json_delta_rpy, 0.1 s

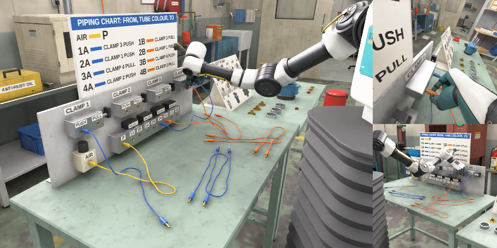R 478 -666 179, 35 -20 -92, -51 -86 -1, 0, tips 14 39 123, 16 58 125, 7 45 63, -10 43 56, -21 42 51. Base. Camera 486 638 528, 0 -92 -38, -100 0 1

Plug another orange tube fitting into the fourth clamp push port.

{"arm": {"position": {"x": -1.6, "y": 0.2, "z": -0.3}}}
